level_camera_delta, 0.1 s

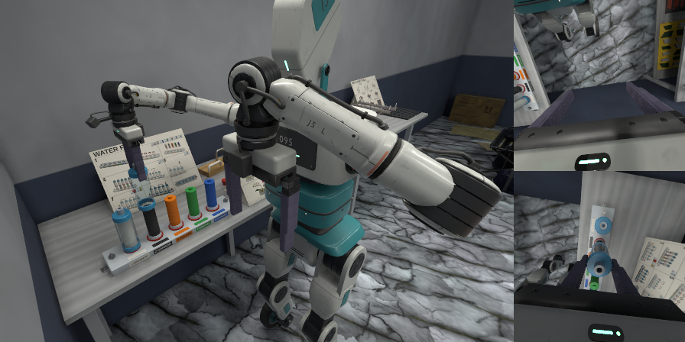R -396 417 766, 0 100 0, -67 0 75, 55. L -4 330 397, 0 100 0, 67 0 -74, 128. Base. Camera 1516, -1 48 88, 100 2 0

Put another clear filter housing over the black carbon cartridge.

R500516500500500500490 B500500500
